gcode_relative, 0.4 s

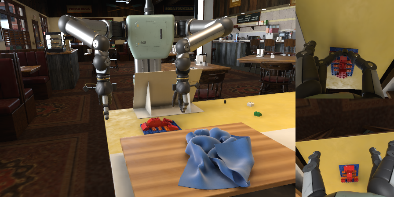R 549 -289 123, 0 0 -100, -100 -8 0, 126, tips 0 -76 145, 23 102 129, 0 73 147, -23 102 129. L 505 99 96, 0 0 -100, 100 9 0, 10, tips 0 15 145, 23 -79 145, 0 -13 146, -23 -81 144. Base. Camera 1564 -204 450, -96 11 -26, 12 99 -3

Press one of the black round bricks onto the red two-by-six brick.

T1 G91 G1 X-0.1 Y-0.3 Z-0.1
T2 G91 G1 X10.3 Y-72.8 Z-7.5 A0.0 B0.0 C0.0 S0.0
